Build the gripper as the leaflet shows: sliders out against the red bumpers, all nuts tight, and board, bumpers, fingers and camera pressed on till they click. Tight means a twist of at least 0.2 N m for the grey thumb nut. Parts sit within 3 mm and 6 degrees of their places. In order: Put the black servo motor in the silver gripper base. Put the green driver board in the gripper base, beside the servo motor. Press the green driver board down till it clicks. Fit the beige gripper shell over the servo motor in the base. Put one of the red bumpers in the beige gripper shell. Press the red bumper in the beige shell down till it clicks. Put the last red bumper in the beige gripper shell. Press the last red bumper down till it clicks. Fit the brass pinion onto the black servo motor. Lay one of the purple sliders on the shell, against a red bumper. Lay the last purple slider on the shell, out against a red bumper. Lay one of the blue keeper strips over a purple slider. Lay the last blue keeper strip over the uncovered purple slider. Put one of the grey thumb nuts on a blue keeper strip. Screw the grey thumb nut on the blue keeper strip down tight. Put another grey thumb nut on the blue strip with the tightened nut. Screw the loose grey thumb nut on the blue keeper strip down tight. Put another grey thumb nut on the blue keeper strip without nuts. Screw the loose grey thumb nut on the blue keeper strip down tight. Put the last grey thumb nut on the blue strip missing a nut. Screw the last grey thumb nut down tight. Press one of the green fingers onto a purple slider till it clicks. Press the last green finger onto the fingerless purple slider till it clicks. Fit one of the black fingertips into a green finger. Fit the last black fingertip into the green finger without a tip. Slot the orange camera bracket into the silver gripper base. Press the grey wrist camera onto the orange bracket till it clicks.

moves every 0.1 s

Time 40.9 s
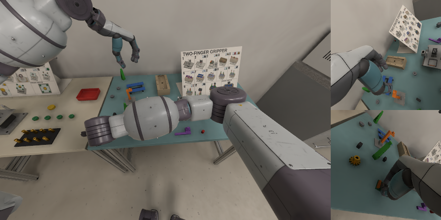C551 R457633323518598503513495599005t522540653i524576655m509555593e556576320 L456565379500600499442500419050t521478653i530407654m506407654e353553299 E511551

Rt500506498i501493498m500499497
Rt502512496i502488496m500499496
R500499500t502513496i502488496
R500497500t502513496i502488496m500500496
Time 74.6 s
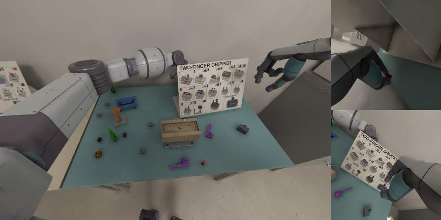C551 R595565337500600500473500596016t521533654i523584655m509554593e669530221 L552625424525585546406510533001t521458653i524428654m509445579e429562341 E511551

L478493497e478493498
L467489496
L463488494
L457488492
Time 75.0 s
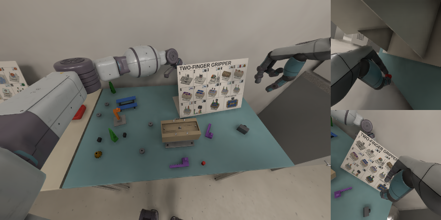C551 R595565338500600500473500596016t521533654i523584655m509554593e669530221 L541622422525585547406510533001t521458653i524428654m509445579e418560340 E511551

L454485490e455490489
L451483487e452488486
L451482485499501500500e453489484
L452483483499507500500e459497483
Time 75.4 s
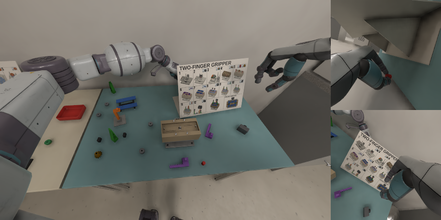C551 R595565337500600500473500596016t521533654i523584655m509554593e669530221 L522615417525585547406510533001t521458653i524428654m509445579e399556334 E511551

L454484482499514500500e465502483
L456485480499518500500e471504484
L459485478499519500500e474502485
L462484473499520500500e476499486
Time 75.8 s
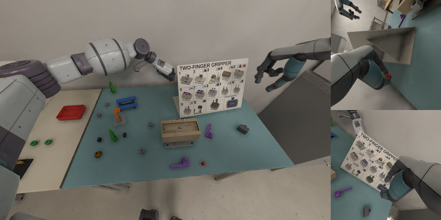C551 R595565337500600500473500596016t521533654i523584655m509554593e669530221 L505608408535584541415510552001t521458653i524428654m509445579e385556326 E511551

L464485469499520501500e478498487
L469486465499520501500e480497487
L474487461499520501500e482496488
L481489458499520500500e485496490
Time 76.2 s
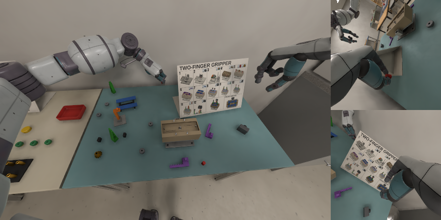C551 R595564337500600500473500596016t521533654i523584655m509554593e670530221 L492602393544584531432509573001t521458653i524428654m509445579e376555321 E511551

L488491455499520500500e488497492
L497493454499520501500e494500495
L502495454499519501500e498500498
L508497457498518501500e503501502
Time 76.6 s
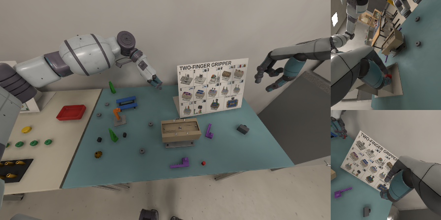C551 R595565338500600500473500596016t521533654i523584655m509554593e670530221 L490599375550584519453508588001t521458653i524428654m509445579e372555317 E511551

L510499463498516500500e505501504
L508500477499510500500
hold
hold
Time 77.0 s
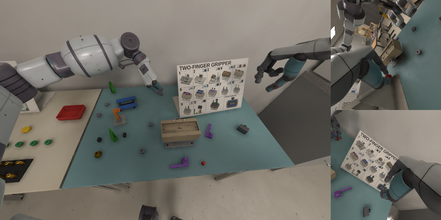C551 R595565337500600500473500596016t521533654i523584655m509554593e669530221 L493599364552585511466509594001t521458653i524428654m509445579e372555318 E511551

L500500500499501500500
hold
hold
B496500500
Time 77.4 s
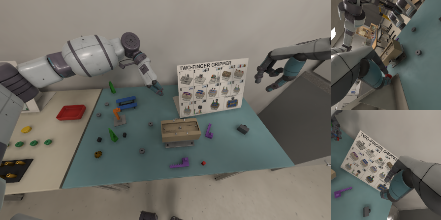C551 R595565337500600500473500596016t521533654i523584655m509554593e669530221 L493599364552585510467510594001t521458653i524428654m509445579e373555318 E511551

B485500500
B470499500
B455499501
B444498501
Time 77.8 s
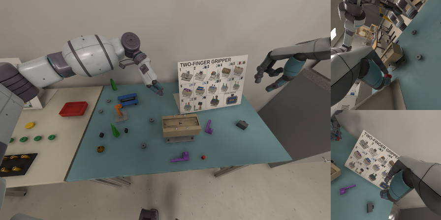C551 R595565337500600499473501596016t521533654i523584655m509554593e669529219 L493599363552585509467510594001t521458653i524428654m509445579e373555317 E511551

B439498501
B439498500
B446499500
B457499500
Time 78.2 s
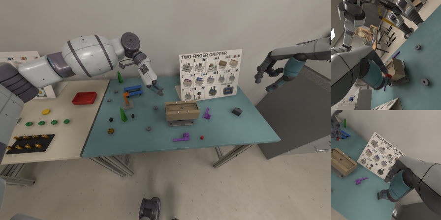C551 R595564338500600500473500596016t521533654i523584655m509554593e669530222 L493599364552585510467509594001t521458653i524428654m509445579e373555319 E511551

B471499501
hold
hold
hold
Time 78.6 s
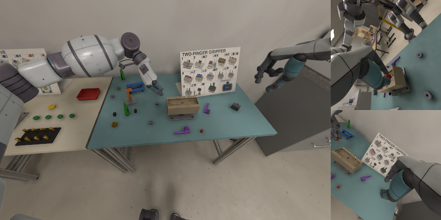C551 R595564338500600501473499596016t521533654i523584655m509554593e670530222 L493598364552585510467509594001t521458653i524428654m509445579e373555320 E511551

hold
hold
hold
hold
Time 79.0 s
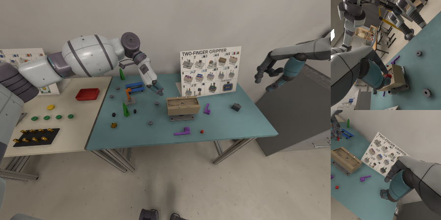C551 R595564337500600500473500596016t521533654i523584655m509554593e669530221 L493599364552585510467510594001t521458653i524428654m509445579e373555319 E511551

hold
hold
hold
Lt502491497i501507498m500499500
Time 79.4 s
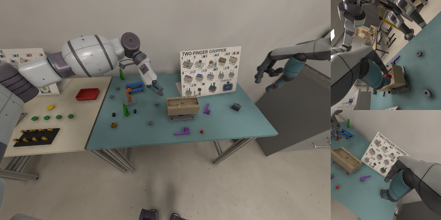C551 R595565337500600500473500596016t521533654i523584655m509554593e669530221 L493599364552585510467510594001t521458653i524428654m509445579e373555318 E511551

L506500495499503499500
L518502489497508498500
L526507487496512497500
L526513488496513497500e527512516
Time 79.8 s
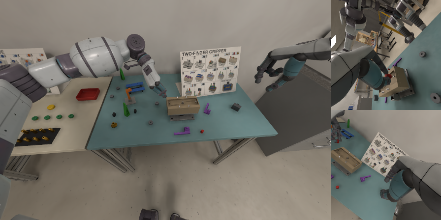C551 R595564337500600500473500596016t521533654i523584655m509554593e670530221 L499600361555584502476513596002t522458653i524427655m509444579e379558322 E511551

L518517492496511497500e522512512
L509519495496509498500e517511508
L503515498497506498500
L501507500499503499500
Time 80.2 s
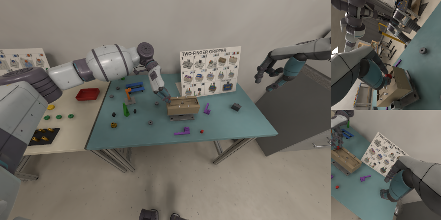C551 R595564337500600500473500596016t521533654i523584655m509554593e669530221 L504607357557581490490519598002t522458652i524427655m509444579e386562326 E511551

hold
hold
hold
L500501499501500498500
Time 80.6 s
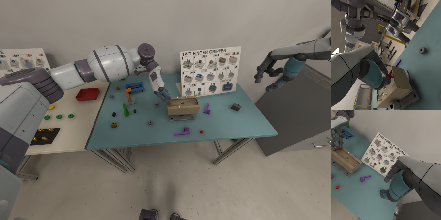C551 R595565337500600500473500596016t521533654i523584655m509554593e669530221 L504607358557581490490519598002t522458652i524427655m509444579e386562326 E511551

L500502499502500497500
L500504500502500497500
L500504500
L500505500
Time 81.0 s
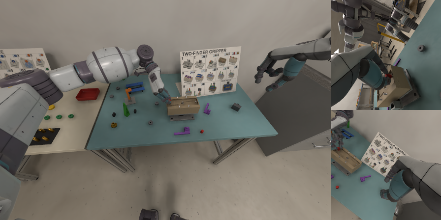C551 R595565337500600500473500596016t521533654i523584655m509554593e670530221 L504608358560579492491517598002t522458652i524427655m509444579e385564325 E511551

L500504500
L500503500
hold
hold
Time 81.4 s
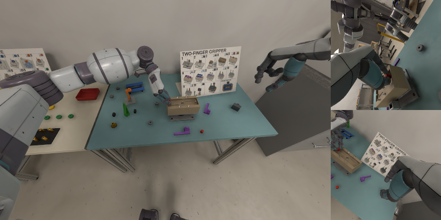C551 R595565337500600500473500596016t521533654i523584655m509554593e669530221 L504609357560579492491517598002t522458652i524427655m509444579e385564325 E511551

hold
Lt501496499i501504499
Lt500499500i500501500
Lt500501500i500499500
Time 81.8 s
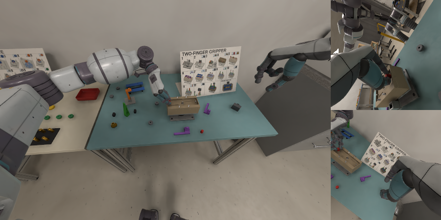C551 R595565337500600500473500596016t521533654i523584655m509554593e669530221 L504609357560579492491517598003t522458653i524427655m509444579e385564325 E511551

hold
Lt500501500i500499500
L500499500t500501500i500499500
L500495500t500503500i499497500
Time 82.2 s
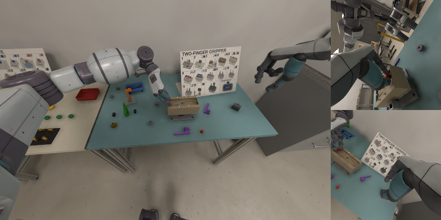C551 R595565337500600500473500596016t521533654i523584655m509554593e669530221 L504609357560579492491517598005t522460653i524425655m509444579e385564325 E511551

L500491500
L500490501i499497500m500500502
L500492504i500498500m500499505
L500496511i500498500m500501506e505495504
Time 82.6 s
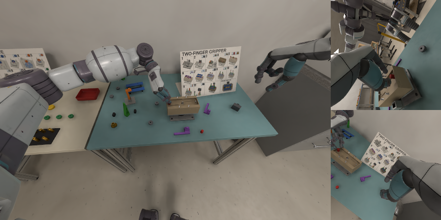C551 R595565337500600500473500596016t521533654i523584655m509554593e669530221 L504606358560579492491517598009t521462653i523422655m509444581e385563325 E511551

L500500516m500502509
L500505513m500501507
L501509505m500499504
L500509500m500500503
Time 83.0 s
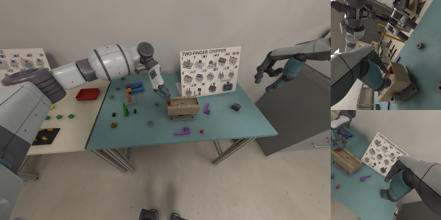C551 R595565337500600500473500596016t521533654i523584655m509554593e669530221 L504607363560579491491517598009t521462653i523421655m509445590e387563326 E511551

L500507500m500500503
Lm500500502
L500503500m500500502
Lt500501501i500501500
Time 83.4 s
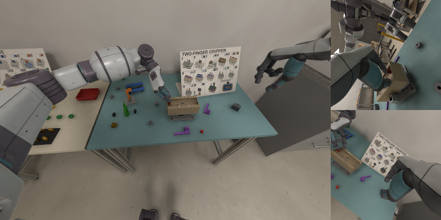C551 R595565338500600500473500596016t521533654i523584655m509554593e669530221 L504609363560579492491517598009t521462653i523420655m509446593e388564326 E511551

hold
Lt501502501
hold
L500504500i500502500
hold
Lt501503500
Lt502503500i500502499
hold
L500504501t502503501
R498502500500499500500 L500503501500499501500
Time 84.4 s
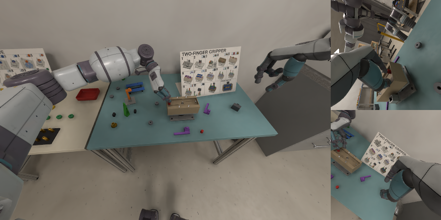C551 R595565338500600500473500596016t521533654i523584655m509554593e669530221 L504609363560579492491517598009t520462653i523420655m509446593e387564326 E511551

R489512498500496500500t500498500i499501500 L499496500500495502500t503503501
R478524494501492500500 L497489500500490503500
R468534492501488501500 L494484501500486504500e480486491
R464538489501486501500 L491483501500484504500t499499500i500499500e477484489
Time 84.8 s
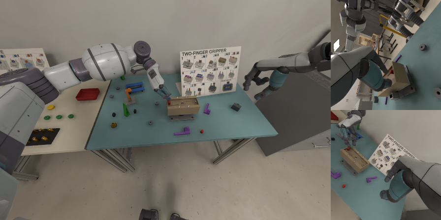C551 R585575335500600501461499592018t521531654i522585655m509554593e669532222 L503605363557582501476516596011t523465654i523422654m509446593e383562324 E511551

R462541488501485501500 L490484501500483504500e476485488
R462543488501485501500 L490486501500483504500
R463543490501484501500 L490487502500483504500t499499500
R464543490501484501500e497510517 L489487503499483504500
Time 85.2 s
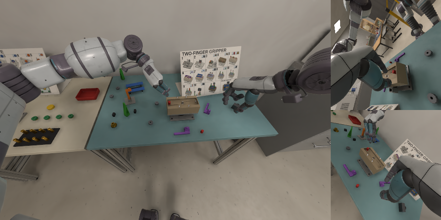C551 R570591330499600502442498581019t521531654i522585655m509554593e669536227 L498599364550586513453514587010t522464653i523421655m509446593e374556319 E511551

R464544490501485501500e496510520 L489488503498483504500
R464544490501485502500e495511522 L489488503498483504500
R467545490500485502500 L489489503498483504500
R470543491501486502500 L489488503499483504500
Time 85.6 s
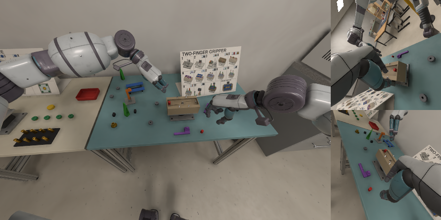C551 R556609326497600502426496567019t521531654i522585655m509554593e667541236 L493594366540589522432513572010t521463653i523421655m509446593e367551314 E511551

R477539493501488501500 L489488504498483504500
R484533495500490501500 L489489504498483503500e487487489
R492520497 L489489504497483503500e487486489
L488489504497483503500e488486489
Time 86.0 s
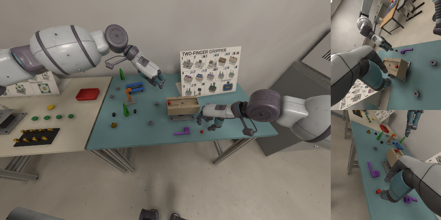C551 R550621324495600502419495559019t521531654i522585655m509554593e665546242 L488590368529592526416511554010t521463653i523421655m509446593e361545309 E511551

L488489503497484503500
R501499500501500500500 L488489503497484503500
L488490504497483503500
L489490505497483503500
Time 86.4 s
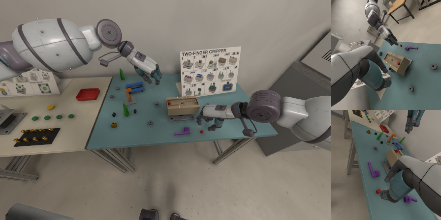C551 R550621324495600503419494559019t521531654i522585655m509554593e665546242 L483586370519594528406509532010t521463653i523421655m509446593e357541305 E511551

L488490505496483502500
L488489505496483502500e493488492
L488489505496483502500e493488492
L488489505496483502500e493488492
